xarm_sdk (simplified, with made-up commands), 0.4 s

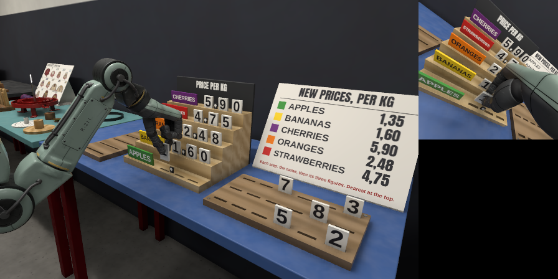R 523 51 96, 12 2 -99, 98 16 12, 0, tips 20 47 149, 22 67 151, 8 53 81, -13 50 72. Base. Camera 189 -633 369, 56 77 -31, 81 -58 2
arm.set_servo_cartesian([523.3, 51.2, 96.4, 173.3, 0.2, 99.1])
arm.set_gripper_position(0)
arm.move_thumb(19.5, 46.7, 148.9)
arm.move_index(21.9, 67.5, 150.5)
arm.move_middle(7.9, 53.3, 81.1)
arm.move_ring(-13.4, 49.6, 72.2)
base.move(0.0, 0.0, 0.0)

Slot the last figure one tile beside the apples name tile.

arm.set_servo_cartesian([522.3, 53.6, 77.7, 173.1, -0.1, 99.3])
arm.set_gripper_position(4)
arm.move_thumb(20.3, 52.3, 147.2)
arm.move_index(22.7, 62.4, 149.0)
arm.move_middle(7.9, 53.3, 80.9)
arm.move_ring(-13.4, 49.6, 72.1)
base.move(-0.2, 0.0, 0.0)
